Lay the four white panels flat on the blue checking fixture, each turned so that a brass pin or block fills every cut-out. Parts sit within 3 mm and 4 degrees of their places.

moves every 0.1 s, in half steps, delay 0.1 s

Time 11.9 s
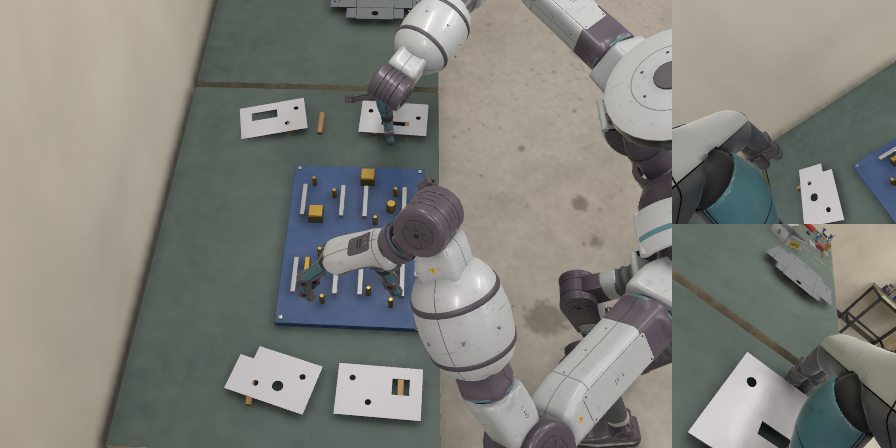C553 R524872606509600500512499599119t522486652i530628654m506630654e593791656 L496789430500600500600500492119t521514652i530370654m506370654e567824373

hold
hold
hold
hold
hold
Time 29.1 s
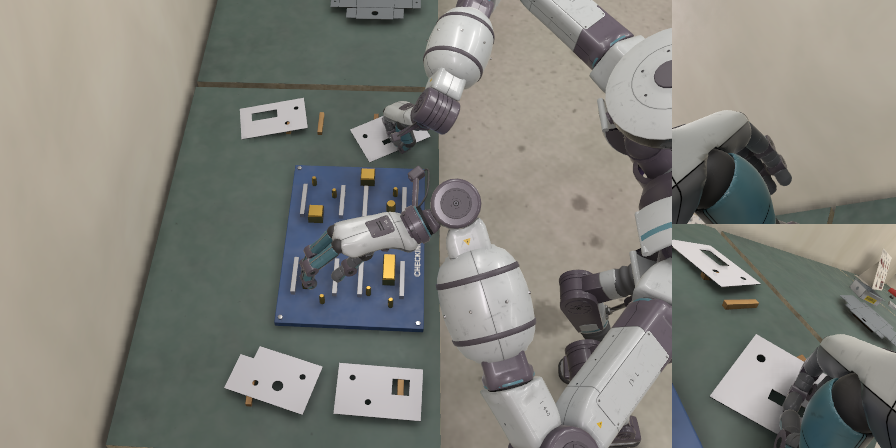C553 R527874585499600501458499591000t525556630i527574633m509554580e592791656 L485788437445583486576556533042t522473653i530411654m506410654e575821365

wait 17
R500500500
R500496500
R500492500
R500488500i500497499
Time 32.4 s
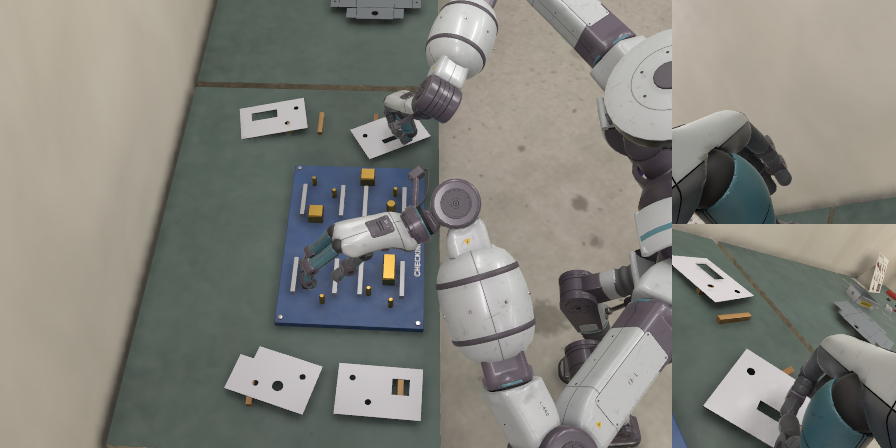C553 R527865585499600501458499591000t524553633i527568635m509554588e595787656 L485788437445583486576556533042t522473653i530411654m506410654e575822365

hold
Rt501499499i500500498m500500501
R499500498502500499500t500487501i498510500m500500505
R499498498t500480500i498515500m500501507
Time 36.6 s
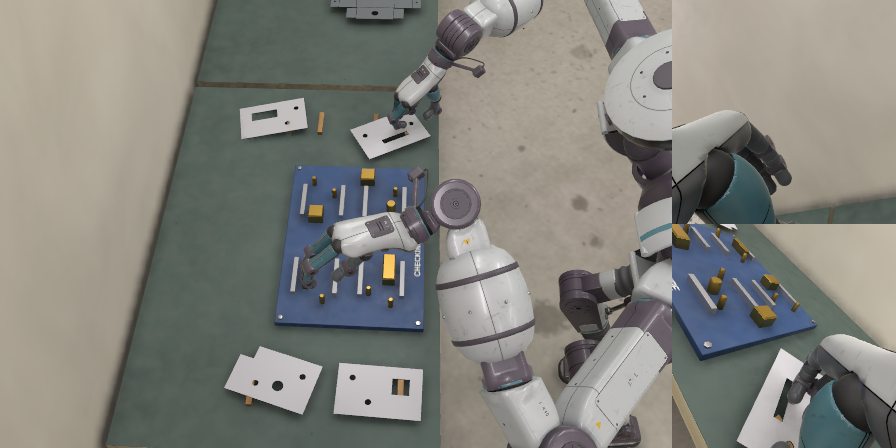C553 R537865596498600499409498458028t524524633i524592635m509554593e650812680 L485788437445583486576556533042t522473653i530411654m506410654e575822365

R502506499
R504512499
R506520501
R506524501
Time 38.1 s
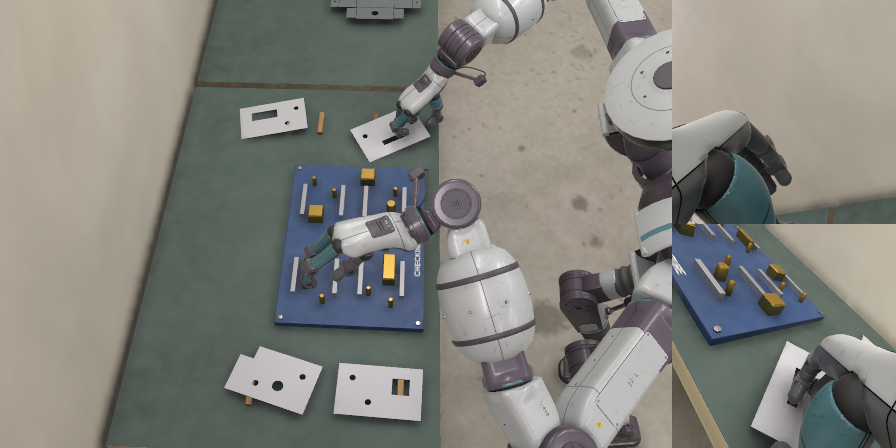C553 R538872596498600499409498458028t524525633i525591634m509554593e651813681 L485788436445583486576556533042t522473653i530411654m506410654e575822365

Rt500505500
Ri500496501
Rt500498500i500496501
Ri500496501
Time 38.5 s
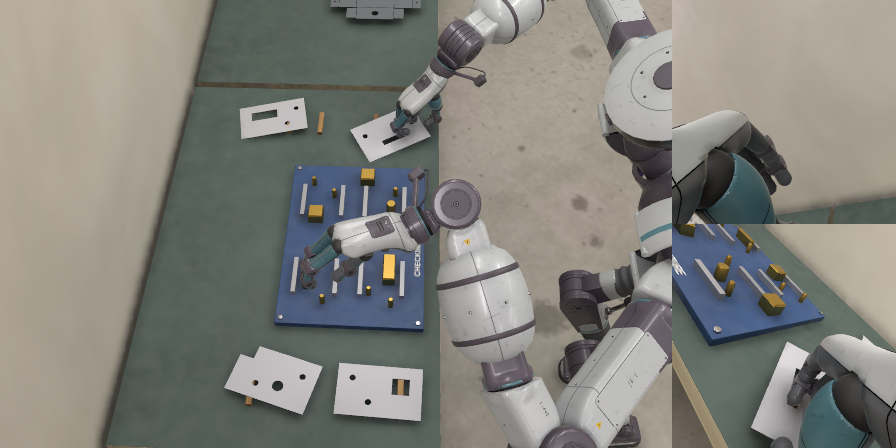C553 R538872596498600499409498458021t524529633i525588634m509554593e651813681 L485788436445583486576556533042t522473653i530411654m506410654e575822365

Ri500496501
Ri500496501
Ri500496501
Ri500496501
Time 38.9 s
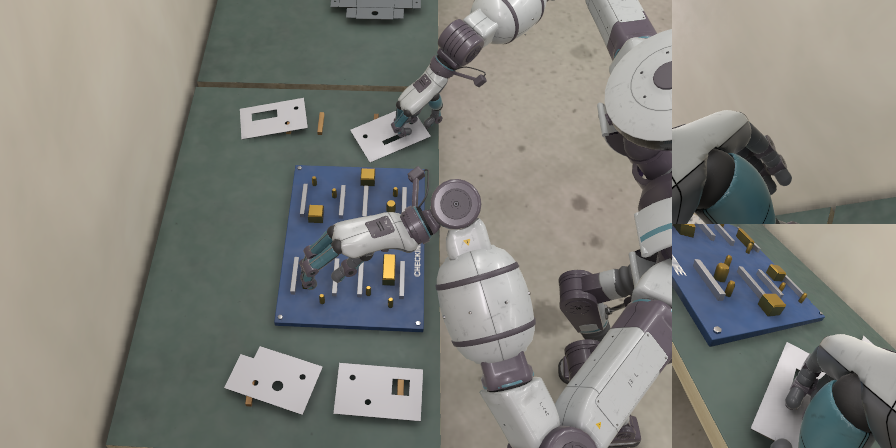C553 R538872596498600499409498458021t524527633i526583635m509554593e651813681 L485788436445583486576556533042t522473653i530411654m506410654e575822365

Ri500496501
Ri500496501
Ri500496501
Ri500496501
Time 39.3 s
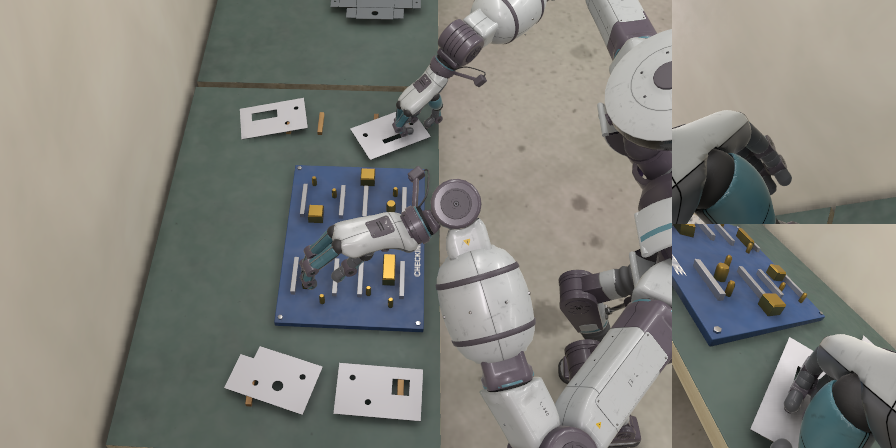C553 R538872596498600499409498458019t524527633i526578635m509554593e651813681 L485788436445583486576556533042t522473653i530411654m506410654e575822365

Ri501496501
Ri501496501
Ri500496501
Ri500496501
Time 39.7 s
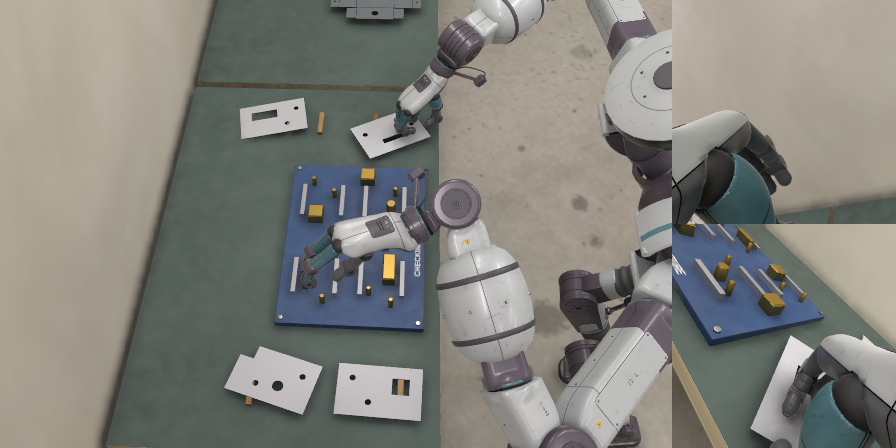C553 R538872596498600499409498458016t524527633i527572635m509554593e651813681 L485788436445583486576556533042t522473653i530411654m506410654e575822365

Ri500496501
Ri501496501
Ri501496500
Rt500502500i500499500
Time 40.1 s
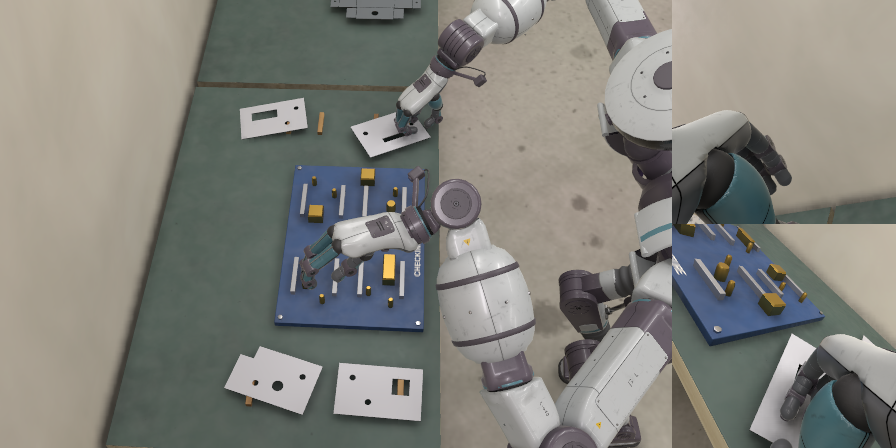C553 R538872596498600499409498458014t524527633i528568635m509554593e651813681 L485788436445583486576556533042t522473653i530411654m506410654e575822365

Rt500505499i500498499m500500497
Rt500508498i500496497m500499496
Rt501508498i501495498
Rt500506499i501496499m500500496
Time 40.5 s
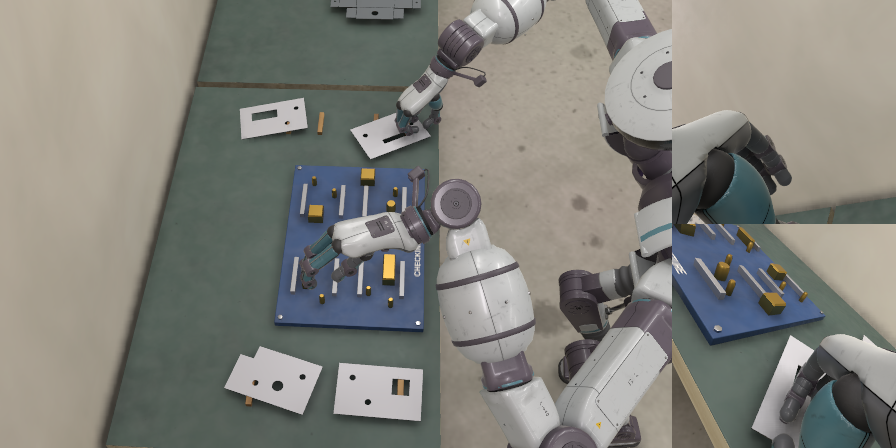C553 R538872596498600499409498458005t524533632i528564633m509554590e651813681 L485788436445583486576556533042t522473653i530411654m506410654e575822365

R500500500t500504500i500496500m500500496
R500496500t500504500i500497500m500500496
R500492500t500505500m500500496
R500490500t500506499m500500496
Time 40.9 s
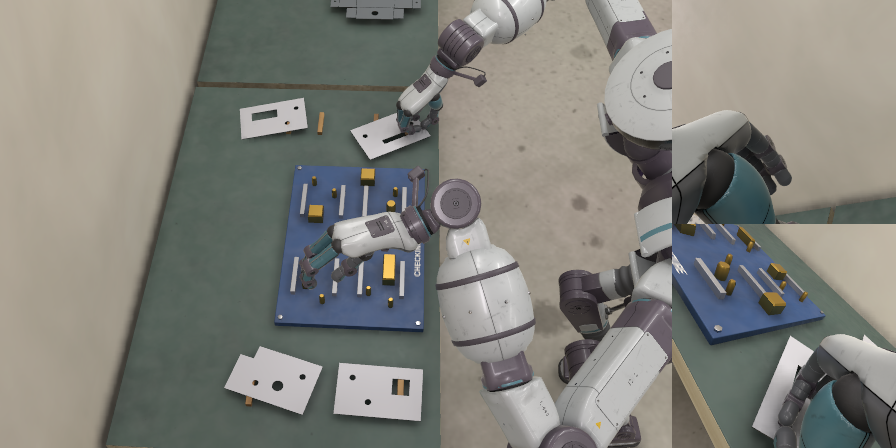C553 R538872596499600500409499458000t525539632i529559632m509554585e651813681 L485788437445583486576556533042t522473653i530411654m506410654e575822365

R500486500t500506499m500500496
R500484500m500500496
R500482500t500504499m500501497
R500480500
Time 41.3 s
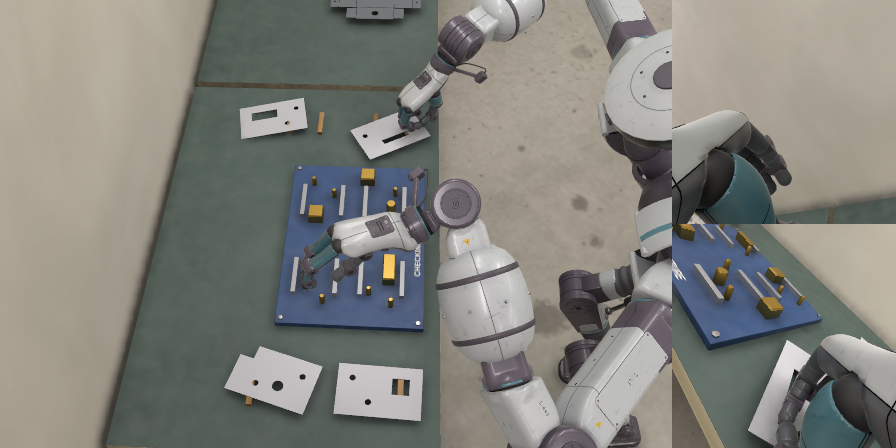C553 R538869596499600500409499458000t524543631i529560633m509554580e651813681 L485788437445583486576556533042t522473653i530411654m506410654e575822365

R500480500m500502499
R500482500m500501499
R500486500
R500488500
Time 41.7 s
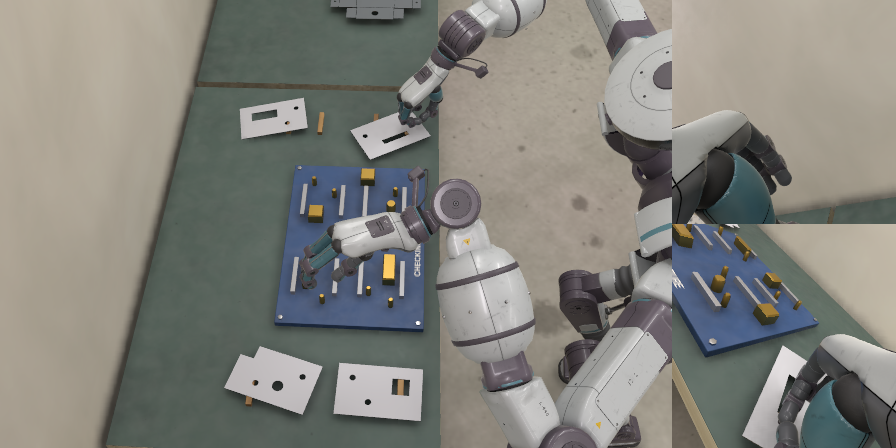C553 R538865596498600500409498458000t524544631i529560633m509556579e651813681 L485788437445583486576556533042t522473653i530411654m506410654e575822365

R500492500
hold
hold
R500500500497500499500
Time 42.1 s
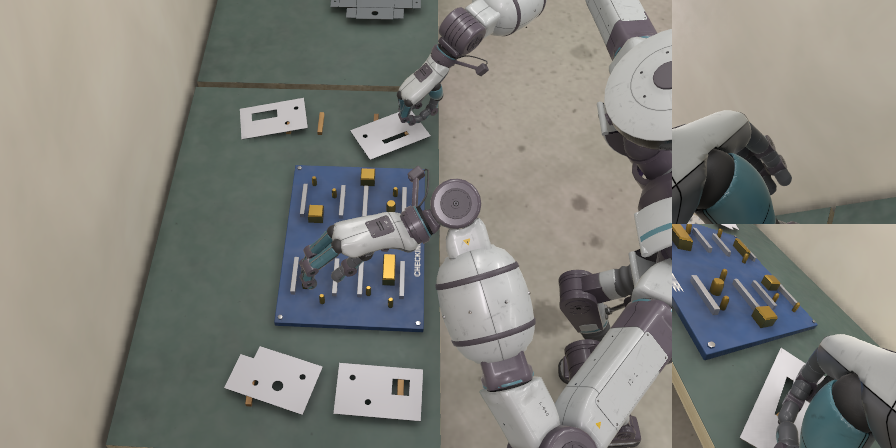C553 R538864596499600500409499458000t524544631i529560633m509556578e651812681 L485788437445583486576556533042t522473653i530411654m506410654e575822365

Rt500500501i499503501m500500502
R500498500t500491501i498515502
R500496500501500502500t500485501i496526502m500499507
Rt500483501i496528501m500499512
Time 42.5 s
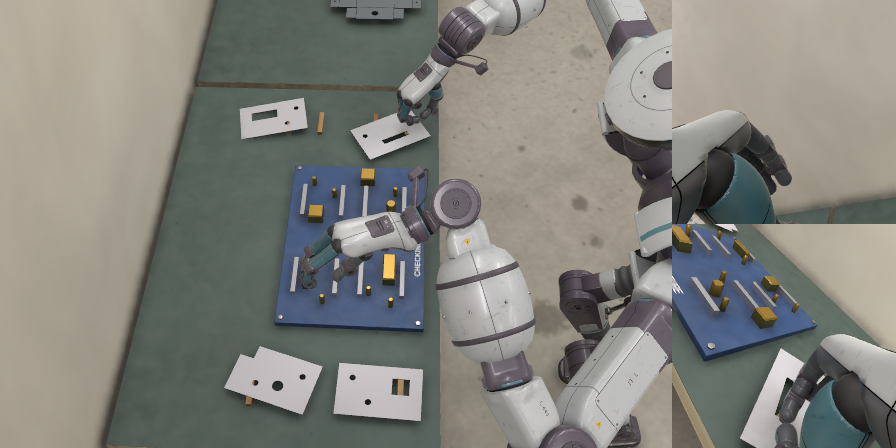C553 R538864596499600498409498458002t524540632i527569634m509556580e651812681 L485788437445583486576556533042t522473653i530411654m506410654e575822365

R500496500t500489501e500490500 Le500498500
Rt500494501m500500507e497490499
Rt500497500
R500502500
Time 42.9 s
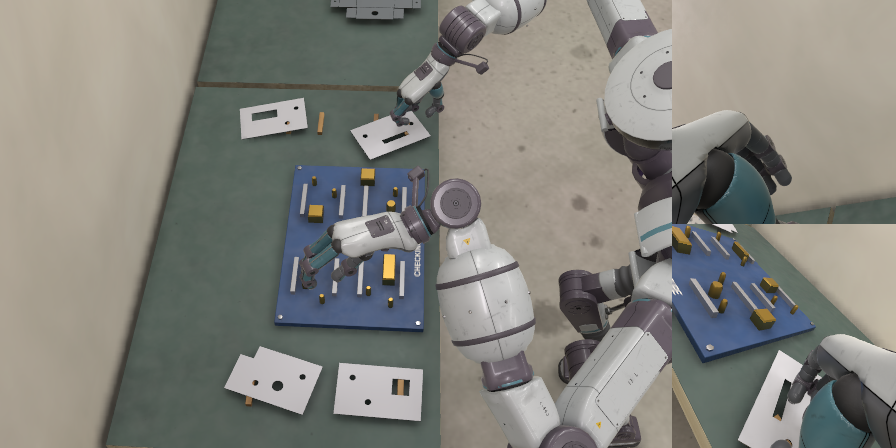C553 R538863596498600499409498458028t524525633i524592635m509555592e651811681 L485788436445583486576556533042t522473653i530411654m506410654e575822365

hold
R500500500500502500500t500501500i500498500
R500496500500504500500t500504500i501495500
R500492500500506500500
R499486498500512500500t500505500i501495500
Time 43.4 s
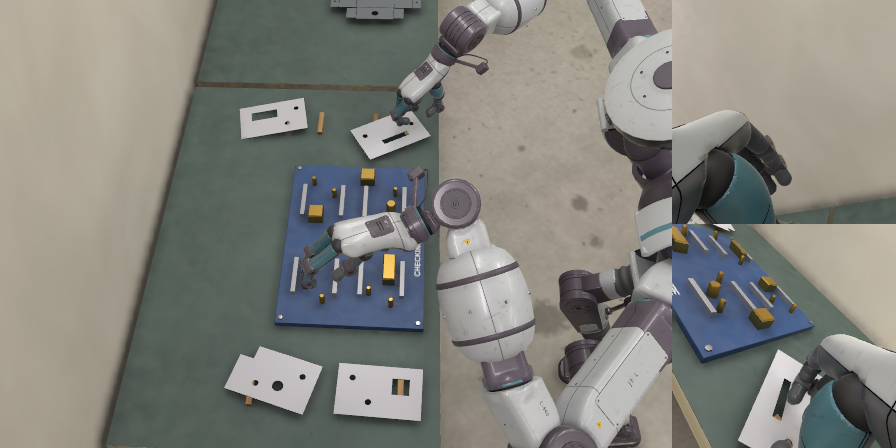C553 R538862596498600499409498460025t524526633i525589635m509555592e651811681 L485788437445583486576556533042t522473653i530411654m506410654e575822365

R498484497500520500500t500499500i499500500
R497484495500528500500t500501500i500498500m500500499
R494486494501532502500t500499500i500499500m500500501
R493488493501536502500t500501500i500500501
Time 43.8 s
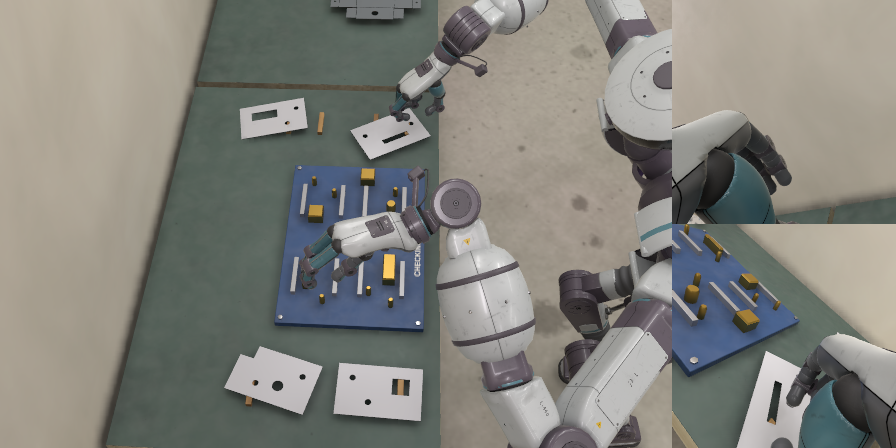C553 R538859596498600499403498475022t524528633i525586635m509555592e650810680 L485788437445583486576556533042t522473653i530411654m506410654e575822365

R492492491500538500500t500502499i500497499m500500499
R491496489500538500500t500501500i500499500m499500500
R491498489503536501500t500501500
R491498489503536501500t500501501i500501501m500500501
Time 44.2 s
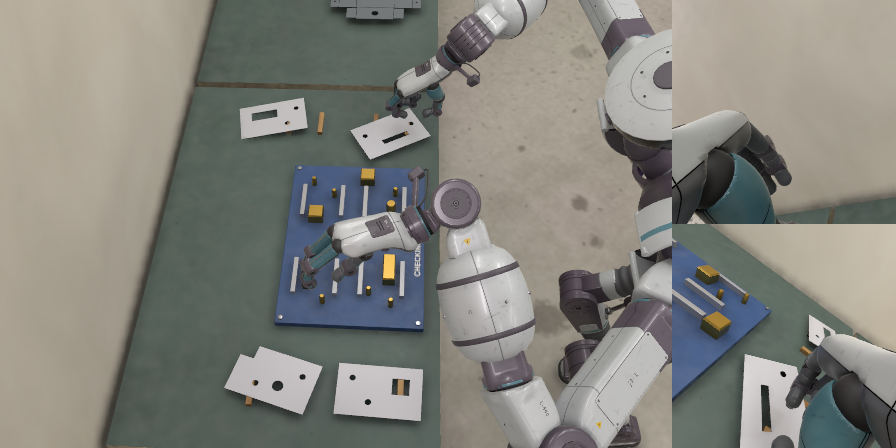C553 R536858594498600499400498502019t524530633i525584635m508555592e643808679 L485788437445583486576556533042t522473653i530411654m506410654e575822365

R492498491501538502500e450474485
R492500491501538502500i500501500
R491500489503536501500
R491502487502536499500
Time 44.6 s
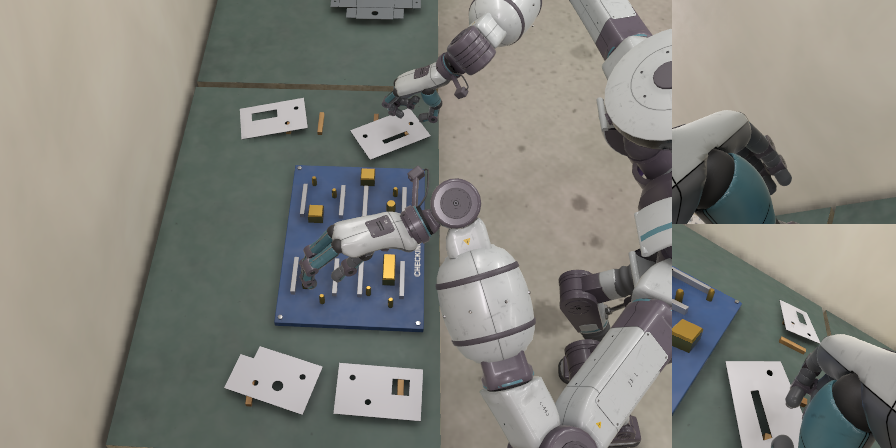C553 R534858592497600500404497529019t524531634i525585635m509555593e634803677 L485788437445583486576556533042t522473653i530411654m506410654e575822365

R491502489502538499500
R491502489502538499500
R491502489502538499500e437474474
R491504489502536499500e436476468
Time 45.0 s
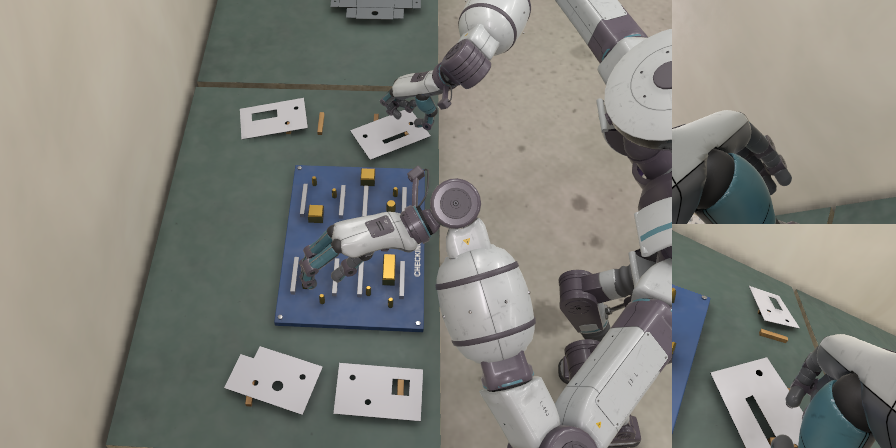C553 R532858590498600500416498553019t524531634i525586635m509555593e621800673 L485788437445583486576556533042t522473653i530411654m506410654e575822365

R491504489502536499500e438478467
R492508488502538499500
R492508488502538499500
R491510489502536499500
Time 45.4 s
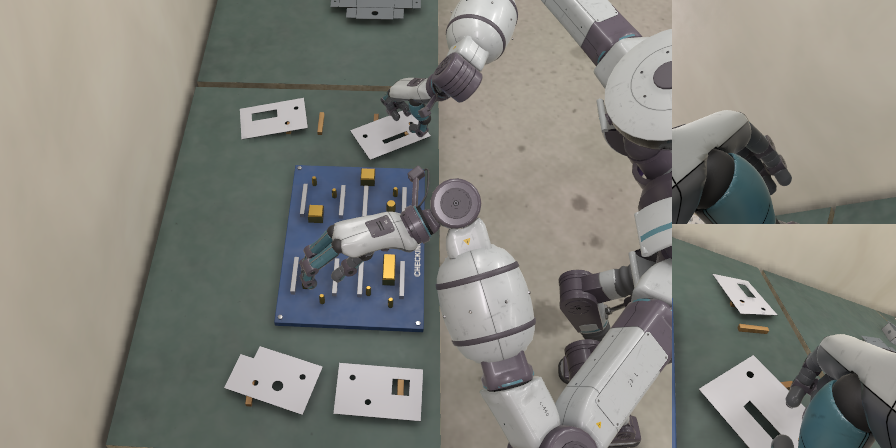C553 R530859588498600501436498577019t524531634i525586635m509555593e606795665 L485788437445583486576556533042t522473653i530411654m506410654e575822365

R491512489502534499500
R493518490502530499500e455492472
R493518493500524500500
R494514494500516500500
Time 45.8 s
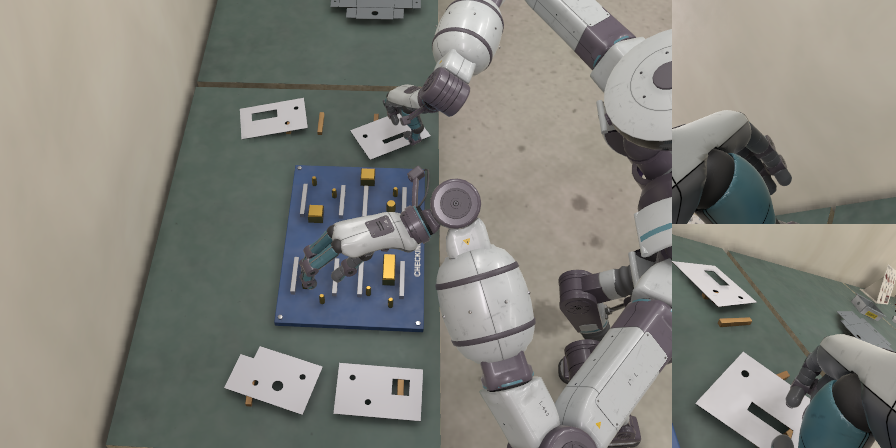C553 R529862586499600502453498588019t524531634i525586635m509555593e598794661 L485788437445583486576556533042t522473653i530411654m506410654e575822365

R498510497502510499500
hold
hold
R500500500
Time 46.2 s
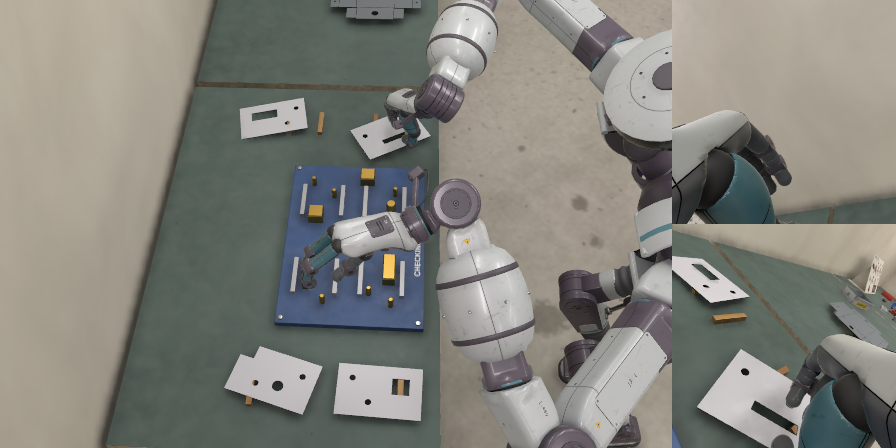C553 R528864585499600502458498591019t524531634i525586635m509555593e594794658 L485788437445583486576556533042t522473653i530411654m506410654e575822365

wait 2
R499504498
R497510499
R496520498501498502500
R496526498
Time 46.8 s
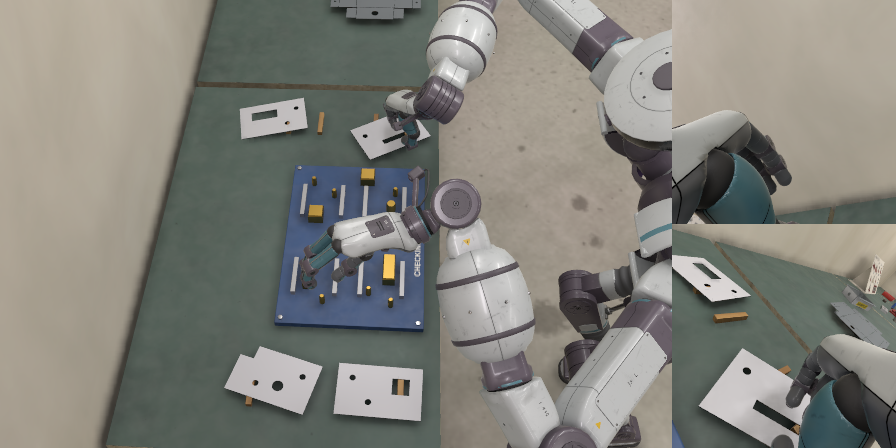C553 R528865585499600502458497591019t524531634i525586635m509555593e594795658 L485788436445583486576556533042t522473653i530411654m506410654e575822365

R495530496501498502500
R495530496501498502500
R499526498
R500520500
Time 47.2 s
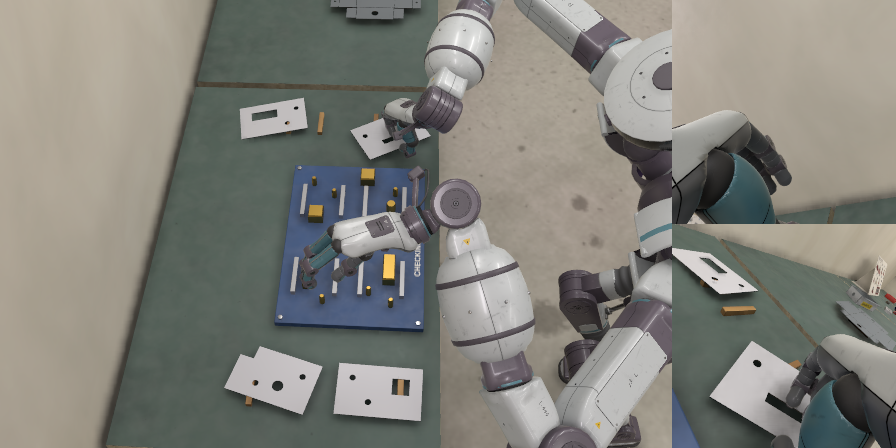C553 R527872585498600503457496590019t524531634i525586635m509555593e592798657 L485788436445583486576556533042t522473653i530411654m506410654e575822365

R500512500
R500508500
Re500496500
hold
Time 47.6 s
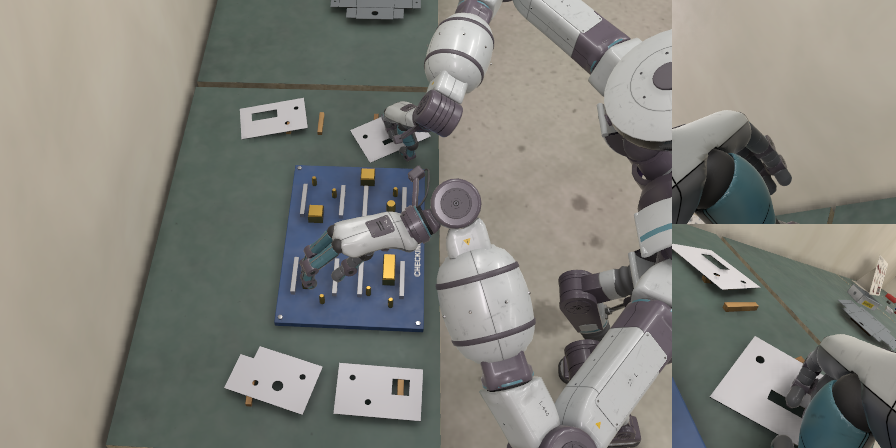C553 R527873585498600504457496590019t524531634i525586635m509555593e592799657 L485788437445583486576556533042t522473653i530411654m506410654e575822365

hold
hold
Rt500502500i500499501
Rt500505500i500496501
hold
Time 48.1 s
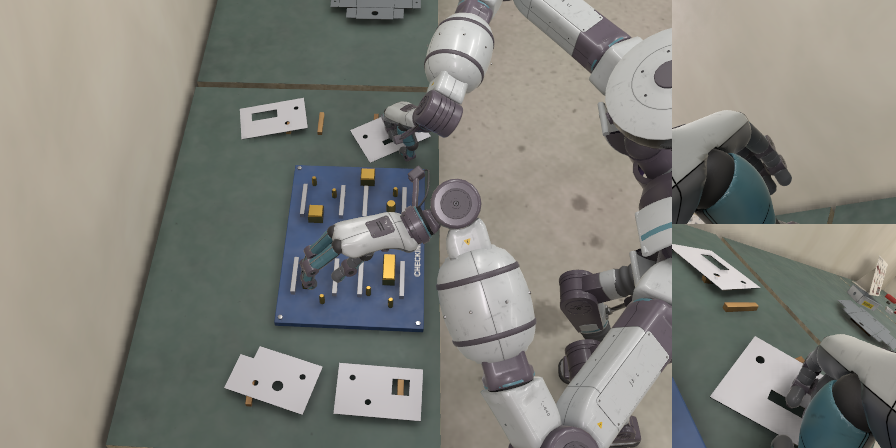C553 R527873585498600504457496590018t524531634i526585635m509555593e592799657 L485788436445583486576556533042t522473653i530411654m506410654e576821365

R500504500i501495500
Ri501495500
Rt500501499i500500501
Rt500502499i500501500
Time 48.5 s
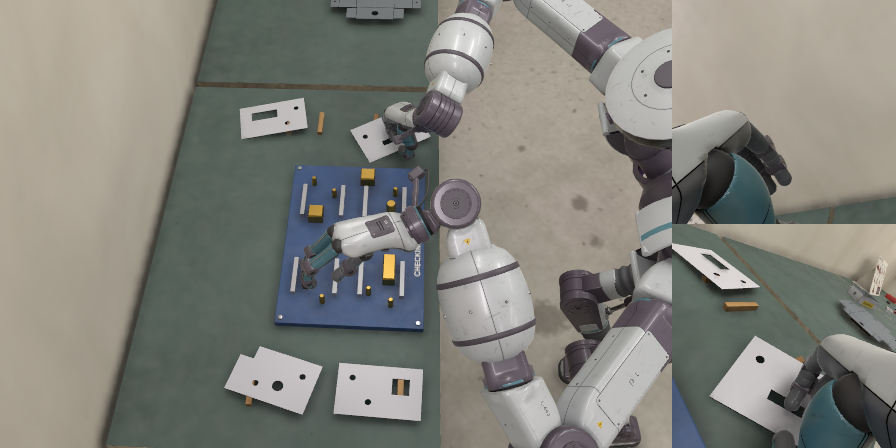C553 R527874585498600504457496590011t524536634i526580635m509555593e592799657 L485788437445583486576556533042t522473653i530411654m506410654e576821365

Rt500503500
Rt500503500
Rt500503500
Rt499503500
hold
Rt500502500
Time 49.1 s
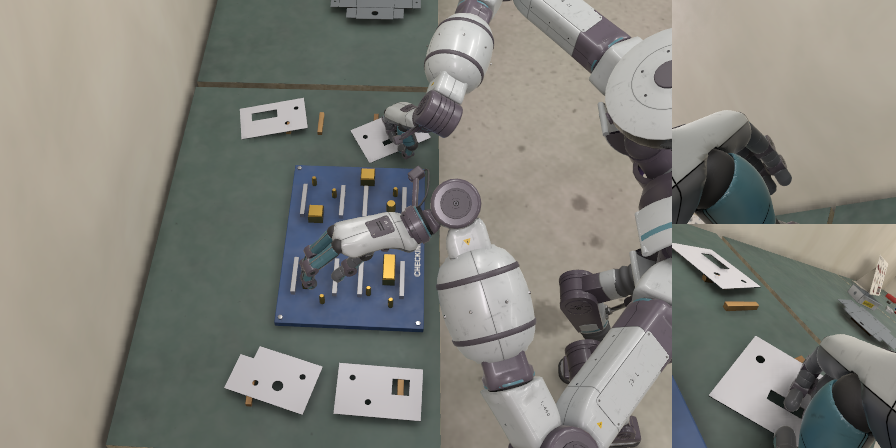C553 R527874585498600504457496590006t524540633i526580634m509555593e592799657 L485788436445583486576556533042t522473653i530411654m506410654e576821365

Rt500503500
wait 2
Rt500502500
Rt500502500
Rt500502500
Rt500502500
Rt500503500
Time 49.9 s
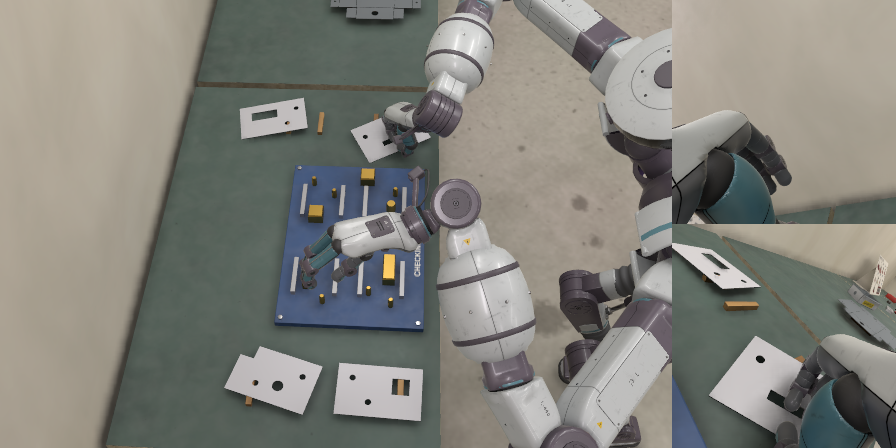C553 R527874585498600503457496590001t524546633i526580635m509555593e592799657 L485788436445583486576556533042t522473653i530411654m506410654e576821365

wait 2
Rt500502500
Rt500502500
Rt500502500
Rt500503500
hold
Rt500499499i499500500
Rt500501498i500496499m500500498
Rt501503497i501494498m500499496
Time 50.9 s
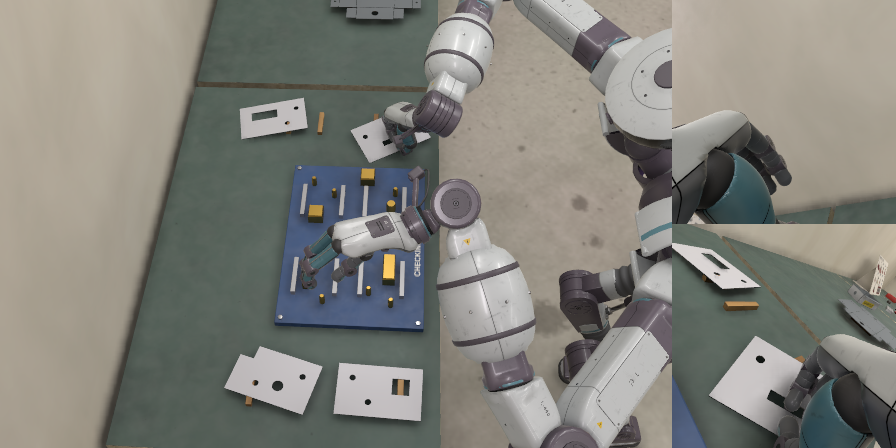C553 R527874585498600503457496590000t524550633i526580634m509555593e592799657 L485788436445583486576556533042t522473653i530411654m506410654e576821365

Rt501505497i501494498
Rt501504499m500500496
Ri500498500m500500496
Rt500502500i500498500m500500496
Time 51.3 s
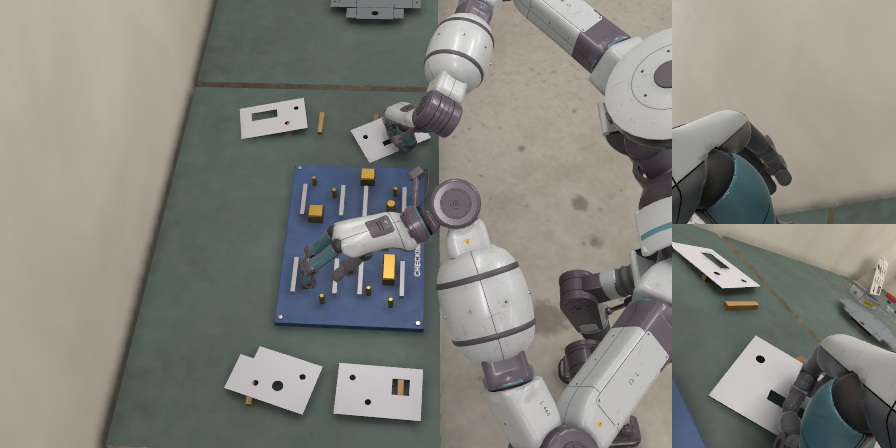C553 R527874585498600503457496590000t525555630i527574633m509554587e592799657 L485788437445583486576556533042t522473653i530411654m506410654e576821365

Ri500498500m500500496
Rt500502500i500497500m500500496
Rt500503500m500500496
R500498500t499497502i499501502m500500509
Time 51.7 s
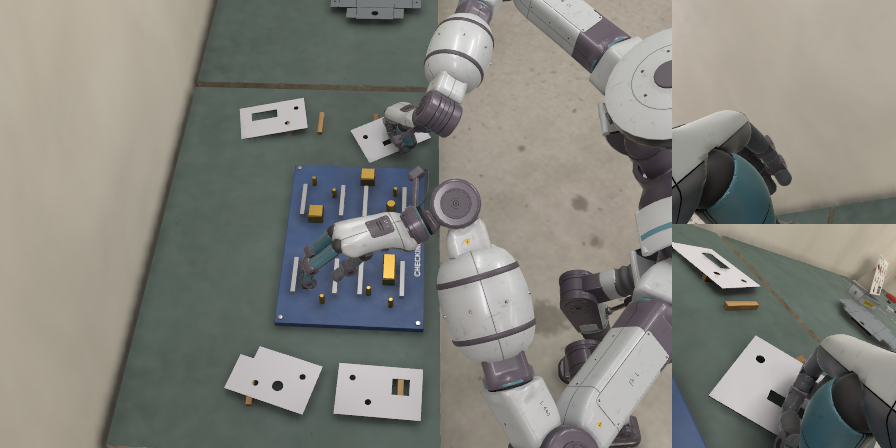C553 R527874585498600503457496590000t525555631i527573633m509554583e592799657 L485788437445583486576556533042t522473653i530411654m506410654e576821365

R500496500t499496502i500498502
R500492500i500497502
R500490500i501496501e501482497 Le500500500
R500486500i501495500e502472496
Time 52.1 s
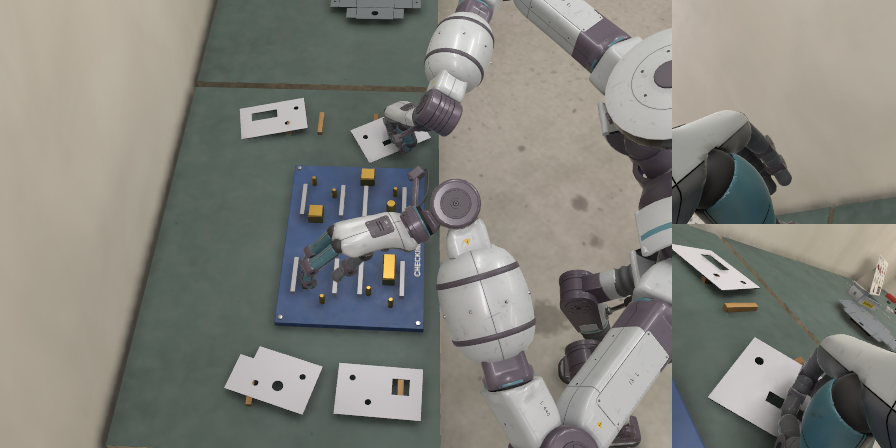C553 R527873585498600503457496590000t524552633i527571636m509554592e592798657 L485788437445583486576556533042t522473653i530411654m506410654e576821365

R500482500t500499500i500499499e504466495
R500480500t500503499i500497498m500500499
R500478500t501506497i501495497m500500496
R500480500t501507497i501493497
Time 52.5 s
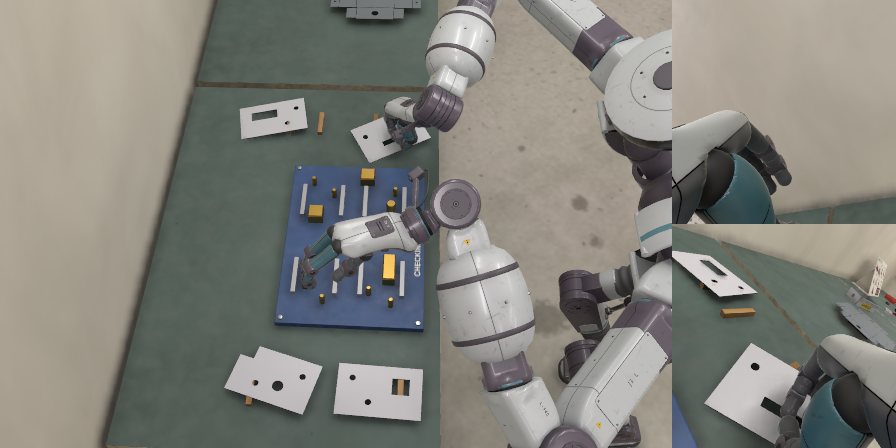C553 R527869585498600503457496590000t524552633i527569635m509554592e592793656 L485788436445583486576556533042t522473653i530411654m506410654e575822365

R500484500i501494497m500500496
R500486500t501506497m500500496
R500488500m500500496
R500492500m500500496
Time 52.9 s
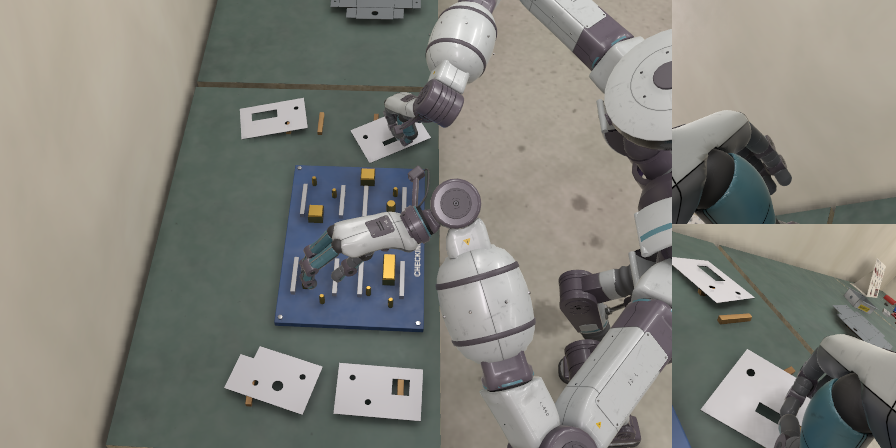C553 R527866585498600503457496590000t524552633i527568635m509554586e593792657 L485788437445583486576556533042t522473653i530411654m506410654e575822365

R500496500m500500496
Rm500500496
Rm500500496
Rm500501497
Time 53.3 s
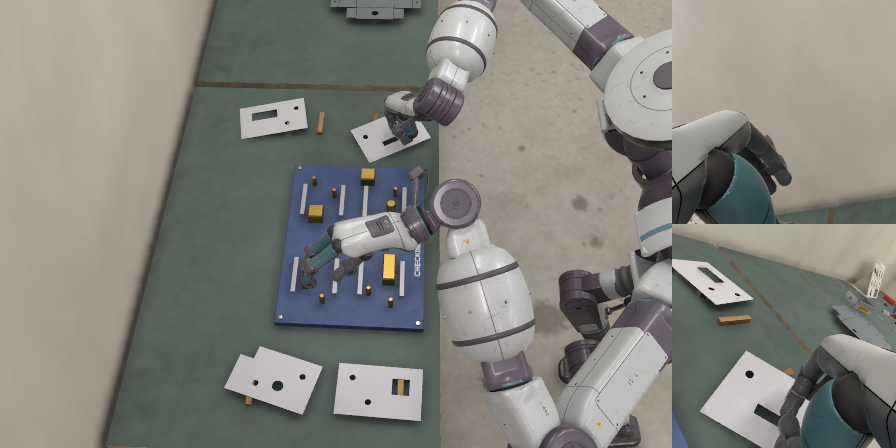C553 R527865585498600503457496590000t524552633i527568635m509554581e593791657 L485788437445583486576556533042t522473653i530411654m506410654e575822365

Rt501502498i501498498m500501500
R500500500502500499500t500491502i499507500m500499507
R500498500t500482501i498515500m500498510
R500496500500500500500t500480502i498515500m500499510
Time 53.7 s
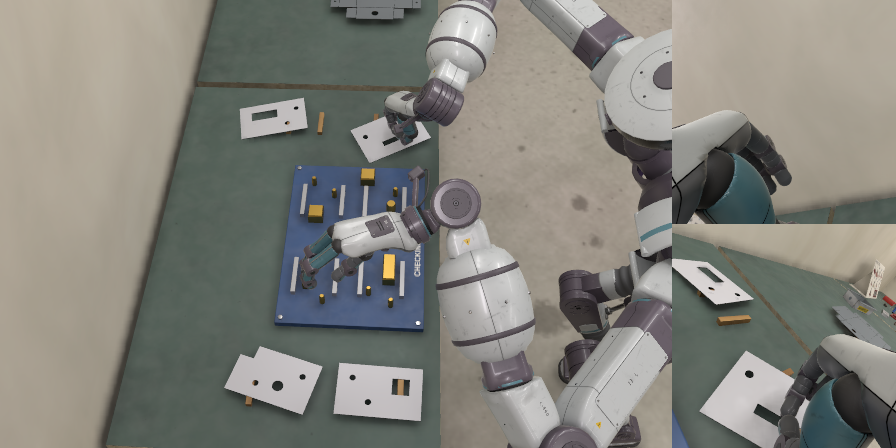C553 R527865585498600504457496590000t524549633i527571635m509554584e593791656 L485788437445583486576556533042t522473653i530411654m506410654e575822365

R500496500t500485501i498511500m500501507
R500496500t500493500i499505500
hold
R500498500
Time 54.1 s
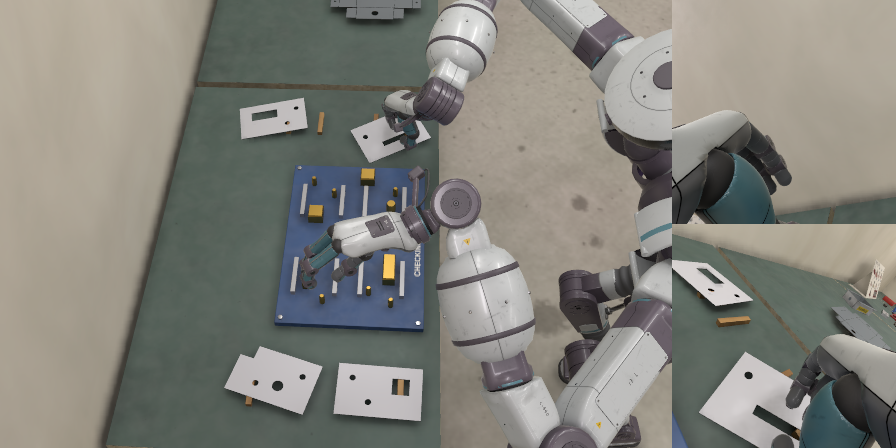C553 R527864585498600504457496590018t524531634i525585635m509554592e593791656 L485788437445583486576556533042t522473653i530411654m506410654e575822365

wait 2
R496498505503500501500i500501500
R489494509504502499500t500496499i499504500
R484488515507502500500t500492501i499507501
R480486518510502501500t497490506i498510506e493482490
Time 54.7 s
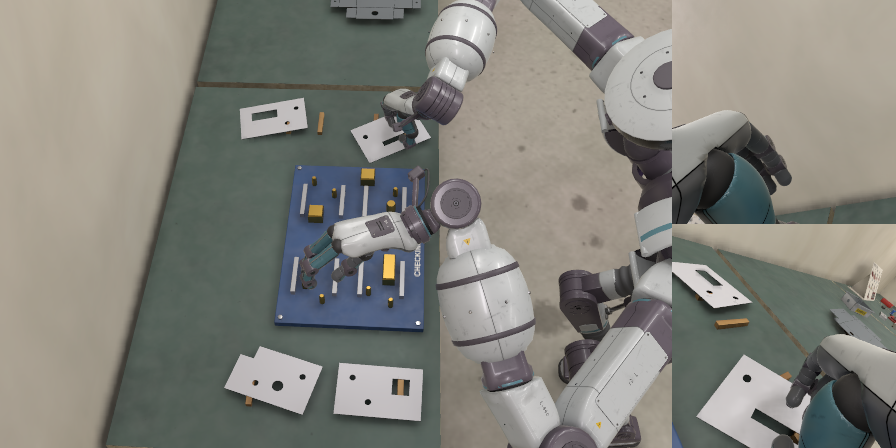C553 R526863586498600505457494590020t524530633i525587635m509554593e593791656 L485788437445583486576556533042t522473653i530411654m506410654e575822365

R482488517510502501500t497489512i497509511e492486491
R487492513509502499500t497490516i497511516e492490491
Rt500492513i499506512e495498496
R499500503i500503506
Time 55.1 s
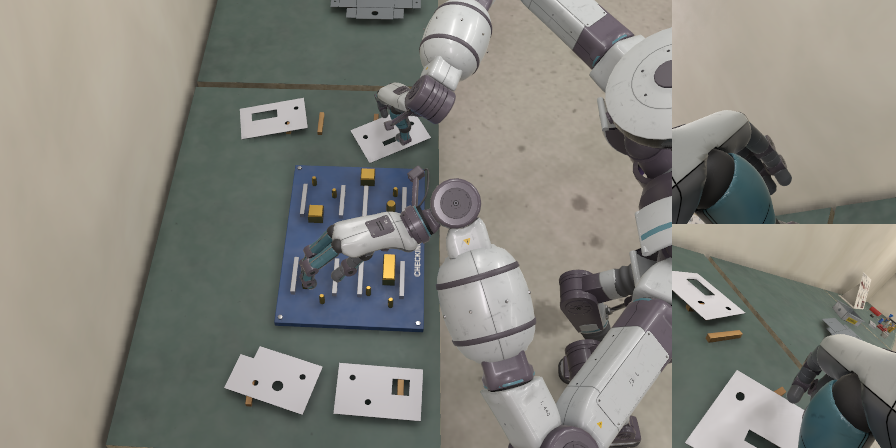C553 R522861589498599512458489590040t521517645i522600647m509554593e592788654 L485788436445582486576556533042t522473653i530411654m506410654e576821365

Rt500495502i500500501
Rt500499500
Rt500500499
Rt500498500i501504501m499500505
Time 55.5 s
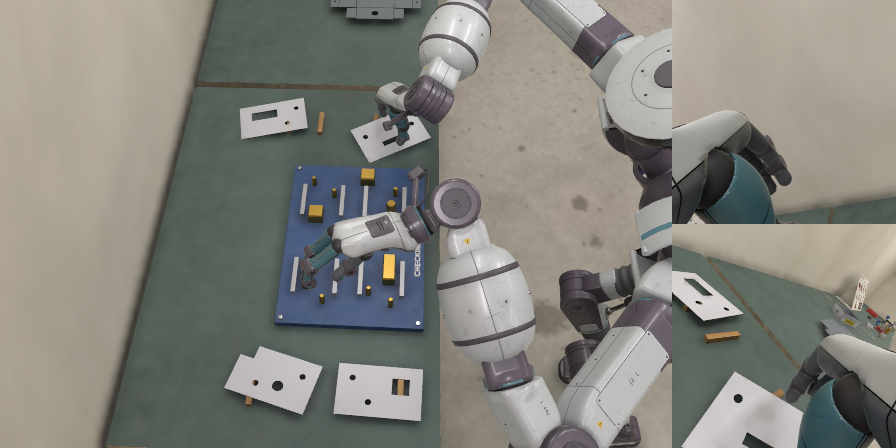C553 R522861590499599512458488590047t521511652i521603653m509554593e591788654 L485788437445583486576556533042t522473653i530411654m506410654e576821365

Rt500490502i503513503m499503525
Rt500483501i506517502m497529550
Rt500481500i507521499m497566554
Rt500485498i506514498m498563535
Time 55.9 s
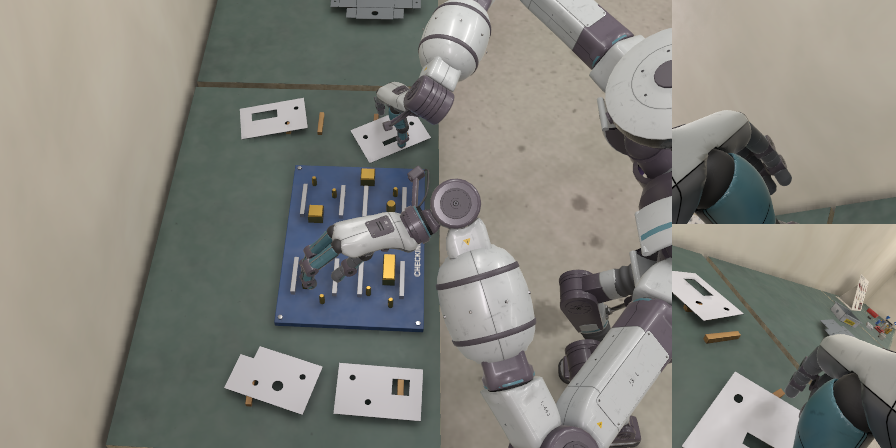C553 R522861590499599513458488590064t521502654i524616655m507558620e591788654 L485788437445583486576556533042t522473653i530411654m506410654e576821365

Rt500490498m500543511
Rm501522500
Rt500498500
hold
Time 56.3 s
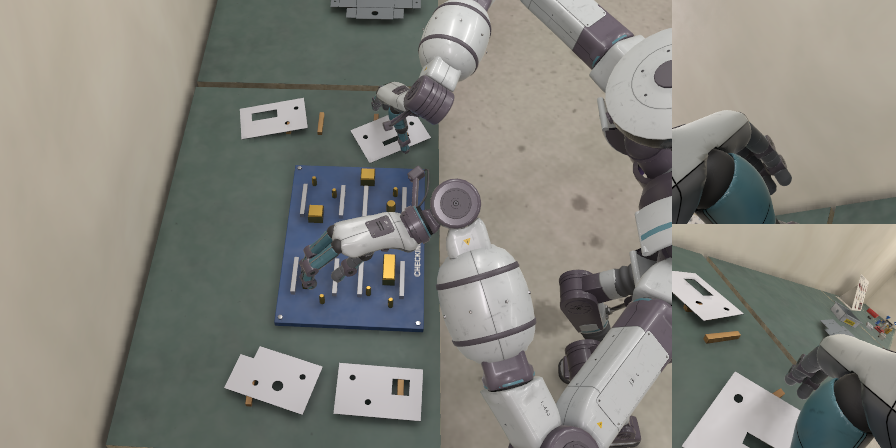C553 R522861590499599512458488590119t521487652i530629654m505624655e591788654 L485788437445583486576556533042t522473653i530411654m506410654e576821365

hold
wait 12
Rt500505501i500496501m500498500
R500504500t500509501i500492501m500495500
R498508501t500511501i500489501m500491500
